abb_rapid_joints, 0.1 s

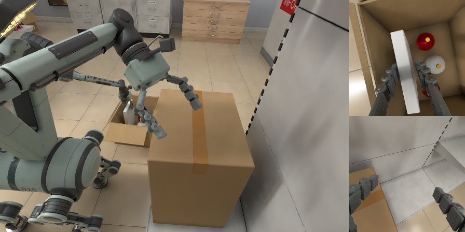R joints 119 30 -98 99 -114 102 97, 650 -179 853, 62 -45 -64, -59 -81 0, 116. L joints -25 42 18 73 34 -59 -114, 249 675 211, 0 28 -96, 100 -8 -2, 37. Torso joints 80. Camera 641 -497 1139, -2 76 -65, 100 6 3
T_ROB_R: MoveAbsJ [118.7,30.2,-98.3,99.0,-114.2,102.4,96.9], vmax, fine, tool0;
T_ROB_R: g_MoveTo 116.0;
T_ROB_L: MoveAbsJ [-25.4,41.6,18.1,72.7,33.6,-58.8,-114.1], vmax, fine, tool0;
T_ROB_L: g_MoveTo 37.5;
Set_torso [80.1];

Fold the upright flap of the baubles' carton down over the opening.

T_ROB_L: MoveAbsJ [-29.5,43.2,21.1,78.9,34.8,-62.3,-112.2], vmax, fine, tool0;
